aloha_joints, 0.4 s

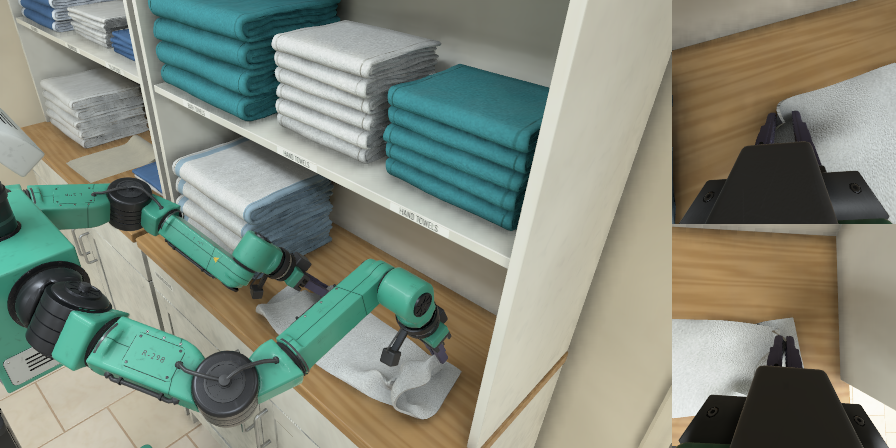R joints 53 62 -35 72 65 -76 3, 573 -510 76, 46 -4 -88, -8 -100 1, 4. L joints 81 -9 -108 65 42 -52 82, 591 -186 17, 65 -26 -71, -31 -95 5, 23. Torso joints 679. Camera -37 -865 810, 58 60 -55, 72 -69 0
[1.409, -0.160, -1.879, 1.141, 0.733, -0.916, 1.433, 0.29, 0.920, 1.086, -0.613, 1.264, 1.137, -1.329, 0.060, 0.05, 0.679]

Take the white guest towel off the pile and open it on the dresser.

[1.403, -0.265, -1.897, 1.031, 0.767, -0.953, 1.390, 0.09, 0.923, 1.084, -0.614, 1.256, 1.136, -1.329, 0.053, 0.00, 0.678]
